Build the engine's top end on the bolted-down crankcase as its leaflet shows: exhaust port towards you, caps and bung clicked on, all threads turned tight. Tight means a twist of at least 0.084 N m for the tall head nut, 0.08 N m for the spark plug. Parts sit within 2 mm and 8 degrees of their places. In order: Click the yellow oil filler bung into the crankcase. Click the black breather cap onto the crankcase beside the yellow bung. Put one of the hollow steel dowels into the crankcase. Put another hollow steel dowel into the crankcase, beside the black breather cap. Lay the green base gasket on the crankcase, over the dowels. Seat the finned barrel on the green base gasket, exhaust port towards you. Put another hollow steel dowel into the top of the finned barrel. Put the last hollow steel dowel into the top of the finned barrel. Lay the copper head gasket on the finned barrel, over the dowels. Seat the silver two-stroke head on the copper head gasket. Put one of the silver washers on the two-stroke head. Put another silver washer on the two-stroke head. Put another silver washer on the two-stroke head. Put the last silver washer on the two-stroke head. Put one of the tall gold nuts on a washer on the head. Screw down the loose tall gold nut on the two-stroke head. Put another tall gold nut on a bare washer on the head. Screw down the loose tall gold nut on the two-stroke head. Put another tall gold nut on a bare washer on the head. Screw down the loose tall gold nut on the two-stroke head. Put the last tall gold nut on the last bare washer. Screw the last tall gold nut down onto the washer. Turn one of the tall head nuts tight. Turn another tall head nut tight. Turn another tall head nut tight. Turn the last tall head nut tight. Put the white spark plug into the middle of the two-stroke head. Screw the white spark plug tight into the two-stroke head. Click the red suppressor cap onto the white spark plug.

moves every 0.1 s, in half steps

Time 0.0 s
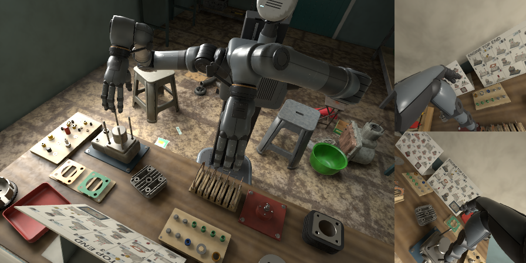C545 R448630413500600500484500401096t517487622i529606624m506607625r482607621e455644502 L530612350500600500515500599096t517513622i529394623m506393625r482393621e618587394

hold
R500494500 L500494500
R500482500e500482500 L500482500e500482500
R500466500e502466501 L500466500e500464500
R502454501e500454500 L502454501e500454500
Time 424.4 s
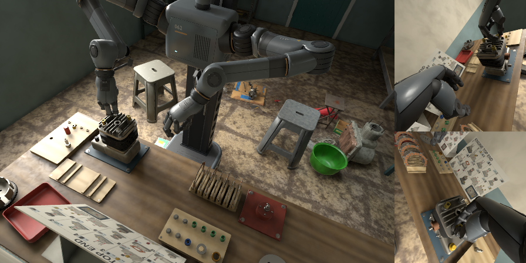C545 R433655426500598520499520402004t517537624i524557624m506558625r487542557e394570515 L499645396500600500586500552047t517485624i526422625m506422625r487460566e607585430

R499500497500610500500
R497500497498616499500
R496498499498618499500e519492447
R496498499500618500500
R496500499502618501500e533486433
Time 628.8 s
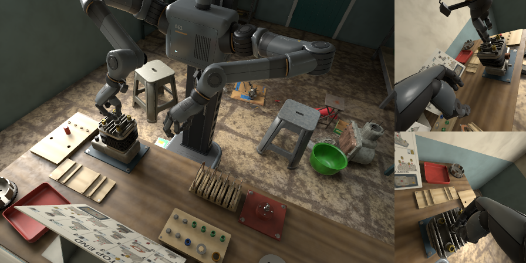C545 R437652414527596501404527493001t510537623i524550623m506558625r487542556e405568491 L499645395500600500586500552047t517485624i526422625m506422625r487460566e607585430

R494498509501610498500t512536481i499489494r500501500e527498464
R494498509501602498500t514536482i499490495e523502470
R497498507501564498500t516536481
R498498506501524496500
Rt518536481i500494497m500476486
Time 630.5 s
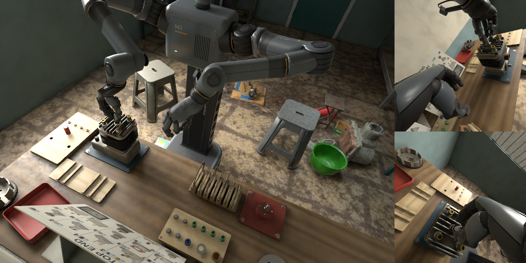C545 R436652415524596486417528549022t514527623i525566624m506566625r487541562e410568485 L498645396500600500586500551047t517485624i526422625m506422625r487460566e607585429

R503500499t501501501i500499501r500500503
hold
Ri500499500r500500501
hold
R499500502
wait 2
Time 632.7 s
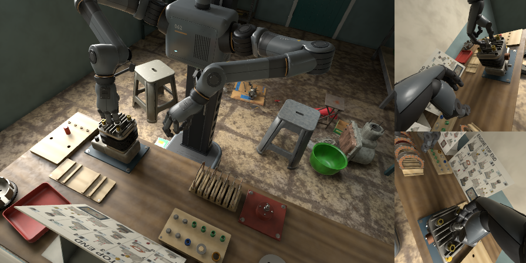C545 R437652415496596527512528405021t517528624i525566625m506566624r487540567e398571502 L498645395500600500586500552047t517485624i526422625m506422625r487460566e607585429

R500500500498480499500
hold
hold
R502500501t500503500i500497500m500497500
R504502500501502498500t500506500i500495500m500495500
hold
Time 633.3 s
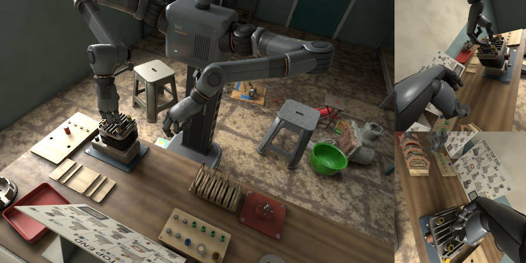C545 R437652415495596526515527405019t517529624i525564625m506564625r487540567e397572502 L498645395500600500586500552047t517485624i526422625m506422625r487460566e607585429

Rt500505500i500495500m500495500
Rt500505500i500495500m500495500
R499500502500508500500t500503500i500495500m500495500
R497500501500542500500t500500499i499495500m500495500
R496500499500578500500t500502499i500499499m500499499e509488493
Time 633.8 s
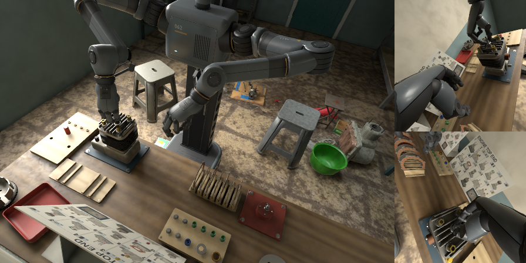C545 R437653415500596527502527404006t516534624i524557625m506557625r487540567e397572502 L498645395500600500586500552047t517485624i526422625m506422625r487460566e607585429

R496500499500594500500t502516494i499493497m500494496r500500499
R495500502500598500500t504530488i499488495m500487493r500500497
R493500501499600502500t506538481i499483492m500482490e517488472
R493500501501600503500r500500497
R493500501502600501500t508536481i499485493m500480489r500500497
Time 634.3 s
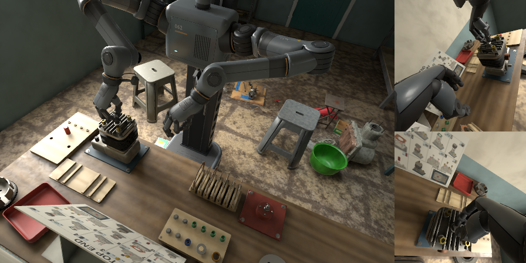C545 R437653414522596517425527440002t513537623i524553624m506558625r487540564e402569496 L499645395500600500586500552047t517485624i526422625m506422625r487460566e607585429

R492500503500600500500r500500497e527490465
R493500506500600500500t512536482i499487494r500500497
R493498508501600498500t515536482i499489495r500500497
R494498509501602498500e523498470
R496498509501594498500t518536482i499492496m500478488r500501498e521498474
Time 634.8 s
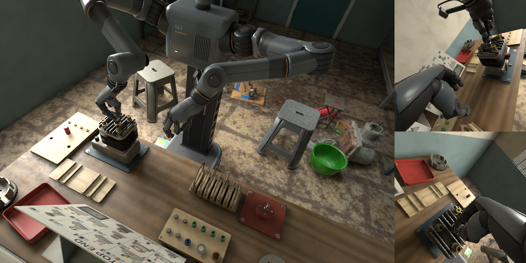C545 R437653414526596492407527525000t507539622i524548622m506559625r487540559e409568486 L499645395500600500586500552047t517485624i526422625m506422625r487460566e607585430

R497496507501558498500
R495496507501522498500t520534482i500494497m500479489r500501498
hold
Rt522534482i500495497m500479488r500501499
Rt515527488i500496498m500484492
Rt507509497i500499499m500494497
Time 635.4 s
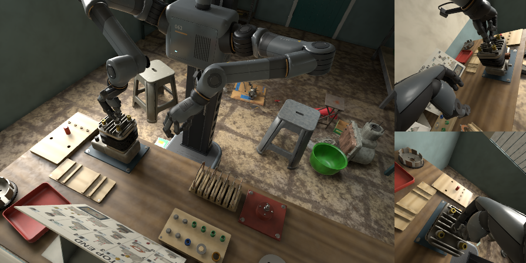C545 R437653414523596486417527548000t506540621i524547622m506560625r487542557e411568484 L499645395500600500586500552047t517485624i526422625m506422625r487460566e607585429

Rt500499500i500501500m500501500r500499501
R495496507t500498500
Rt501498500i500503500m500503500
Rt501498500i500504500m500504500
Rt503494501i501510502m500507501r500500501
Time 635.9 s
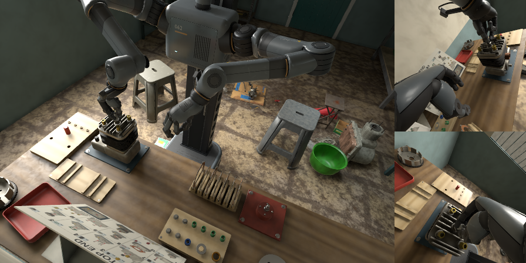C545 R437653414524596486417527549000t505537621i524548621m506560624r487541558e410568484 L499645395500600500586500552047t517485624i526422625m506422625r487460566e607585429

Rt507490502i502518503m500510501r500499505
Ri502521503m500509500r500499506
Rt509494502i501514502m500502500r500499506
R503502497t506498501i500503501m500497500r500500504 L503500499
R504502495m500496500r500500503 L503502497
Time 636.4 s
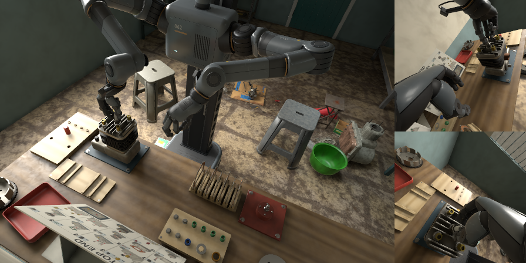C545 R436653415524596486417528549025t515527624i526569625m506568625r487540565e410568485 L498645396500600500586500551047t517485624i526422625m506422625r487460566e607585429

Rt501501500i500496500
Ri500498500
hold
hold
hold
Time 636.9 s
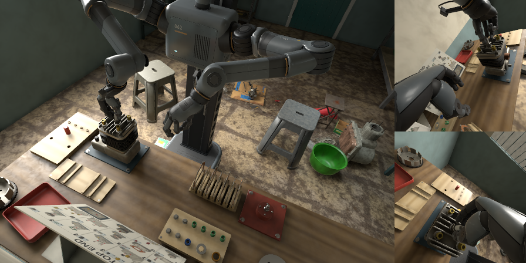C545 R436653415524596486417528549022t516528624i525566625m506566625r487540566e410568485 L499645396500600500586500552047t517485624i526422625m506422625r487460566e607585430

R500490500
R499478502
R497464501 L497498501
R497454501
R500460500
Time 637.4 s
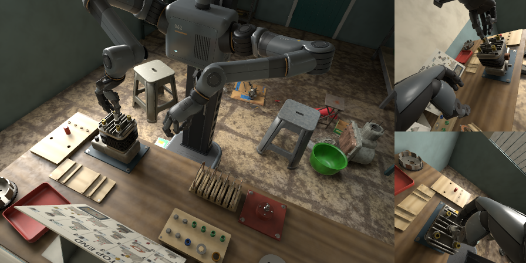C545 R436646415524596486417528549022t516528624i525566625m506566625r487540566e410565487 L498645395500600500586500552047t517485624i526422625m506422625r487460566e607585429

R500472500
R500486500
hold
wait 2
Rt500496501i500506502m500496497
Rt500484502i502519503m500484486
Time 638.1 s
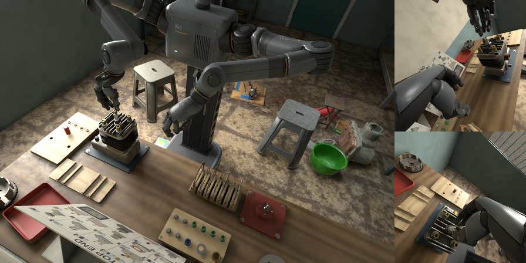C545 R436642415524596486417528549022t516527624i525567625m506565624r487540566e410564488 L498645395500600500586500552047t517485624i526422625m506422625r487460566e607585429

Rt500470501i503531501m500477467
Rt501466497i503532497m500482461
Rt501474496i502521496m500493469
Ri501510497
Rm500500494
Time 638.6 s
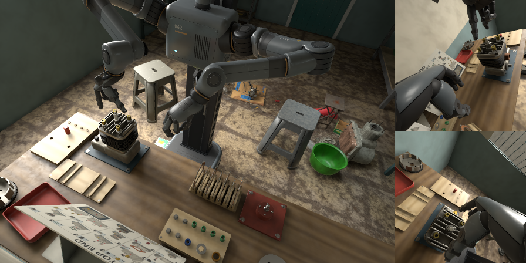C545 R436642415524596486417528549067t517489623i529603624m506543580r487540566e410564488 L498645395500600500586500552047t517485624i526422625m506422625r487460566e607585429

Rm500501496
R500500500500498500500t500504501i500497501m500501496
R500500500502488501500t500510502i499491501
R501500498506474500500t500510501i499488500m500500499
R500500496510454502500t500512501i499490500e503498497
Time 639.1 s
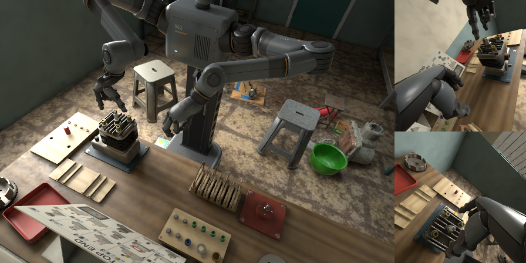C545 R436642415525596491413527541057t517496624i528595627m506544575r487540566e410564487 L498645395500600500586500552047t517485624i526422625m506422625r487460566e607585429

R500500496513436505500t500511500
R501500496514424508500t499511500i499494499
R503502497513422510500t499511500i499490500
R503502497513420511500t500511500i499490500e500496504
R505502498510420513500t500509500i499489500
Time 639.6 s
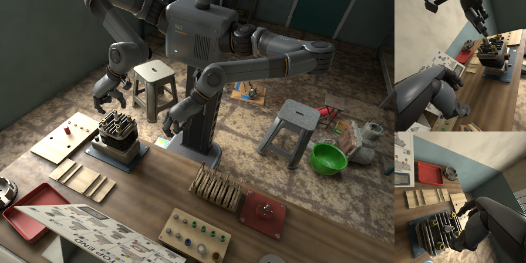C545 R436643414514597518404518477034t516512624i527582625m506544575r487540566e410564487 L498645395500600500586500552047t517485624i526422625m506422625r487460566e607585429

R507500499507422514500t500508500i499489500
R506502500507422516500t500507500i499488500
R504502501504422517500t500507500i499494500e487494523
R506502502502422516500t500509500i499493500
R506502502498422516500t501507498i499489497m500500499
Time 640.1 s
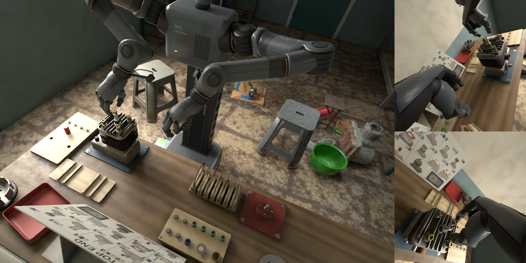C545 R437643414485596523438509422017t517522624i525569625m506544575r487540566e407563493 L498645395500600500586500552047t517485624i526422625m506422625r487460566e607585429

R505502504496422516500t500501500i500496500m500501500
R504502506494422515500t500503499i500496499m500500499e468508554
R501502507492422514500t501515496i499487495m500500498r500501498
R501502507489422513500t500501500i500502500m500499500r500500501
R501504507487422510500t500498501m500500501r500500501e465524572
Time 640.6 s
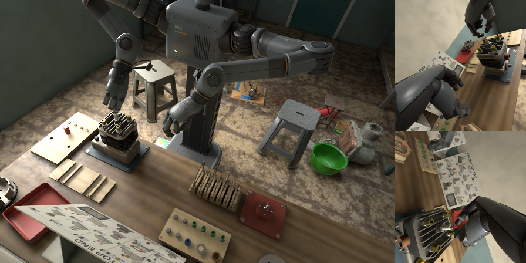C545 R437643414460591493515498401000t518535621i524555622m506544573r487541565e398567508 L498645395500600500586500552047t517485624i526422625m506422625r487460566e607585429

R499504508486420509500
R498502506484420507500
R495504507483422504500
R493506506484422502500
R493504501483422500500
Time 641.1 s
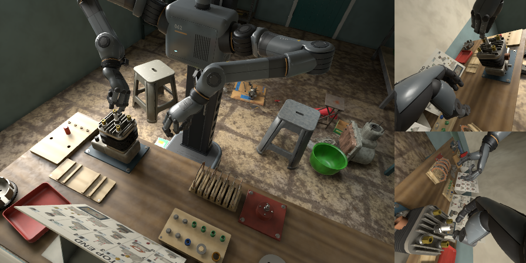C545 R437644415474584453579490439009t517528624i525564625m506544575r487540567e393572525 L498645396500600500586500552047t517485624i526422625m506422625r487460566e607585429

R491500496480422496500e524448484
R489498496481422493500e511480466
R488506502488420493500e496520455
R487508501488422491500e489546446
R488506497489428489500e490556440
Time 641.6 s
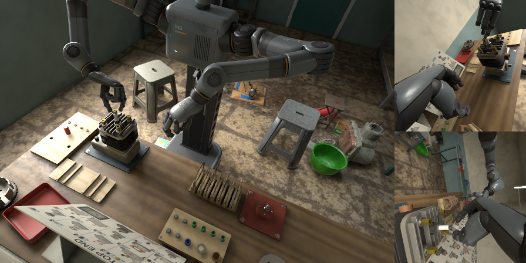C545 R437644415521574436598482511009t517528624i525564625m506544575r487540567e394570517 L498645395500600500586500552047t517485624i526422625m506422625r487460566e607585429

R491504494493444491500e494550446
R496500494496464494500
R500498496498482495500
hold
R499500502
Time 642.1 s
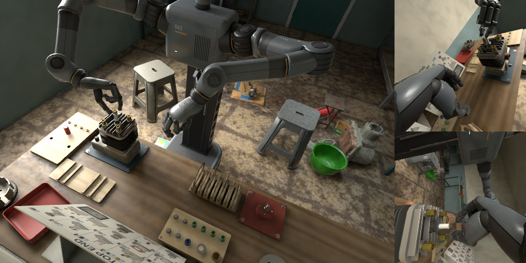C545 R437644415544570443588478541009t517528624i525564625m506544575r487540567e393578508 L498645395500600500586500552047t517485624i526422625m506422625r487460566e607585429

L499500502
hold
hold
R500508500501500503500
R500516500
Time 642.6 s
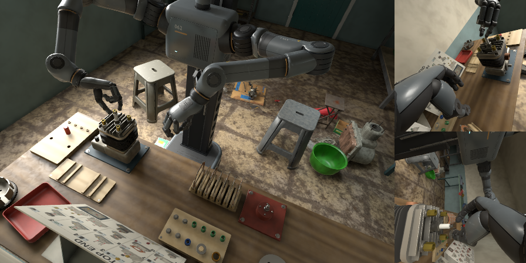C545 R436645415543570443589478541009t517528624i525564625m506544575r487540567e393578508 L498645395500600500586500552047t517485624i526422625m506422625r487460566e607585429

R499524502
R497526501
R497524501
R499520502501500503500
R499512502
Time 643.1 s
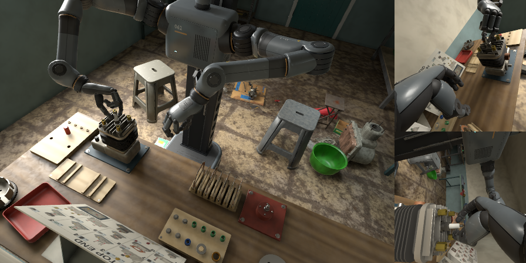C545 R436651415543571444589479541009t517528624i525564625m506544575r487540567e393580506 L498645395500600500586500552047t517485624i526422625m506422625r487460566e607585429

hold
hold
R499500502498500499500t500503500i500498500
Rt500506500i500496500
R499500502499502497500
Rt500505500i500496500
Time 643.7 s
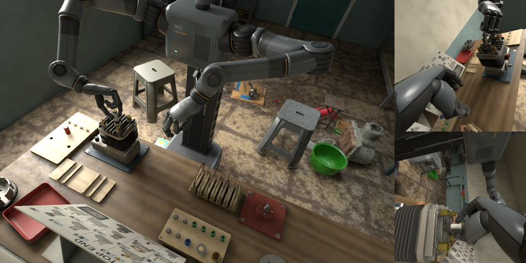C545 R436652416543570443589479540003t517533624i525561625m506544575r487540567e393581507 L498645395500600500586500552047t517485624i526422625m506422625r487460566e607585429

R500500500500500500500t500504500i500496500
R500498500500502500500t500504500i500496500
R502498501500520500500t500506498i499495498
R504500501500540500500t502519492i499481491m500500497r500500498
R505498504500548500500t504531485i497470483r500500497
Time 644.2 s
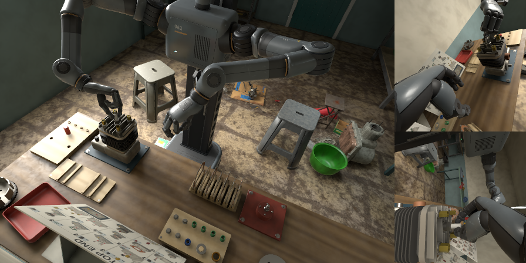C545 R436652416537570439593479531000t517536624i525559625m506544575r487540567e391580513 L498645395500600500586500552047t517485624i526422625m506422625r487460566e607585429

R506498502498550499500t505534482i497467480m500500497
R506496502498550499500m500500497r500500497
R504494500500548500500t508534482m500500497r500500497
R503494499499540502500i498469482m500500497
R502494501497530501500m500500497r500500497
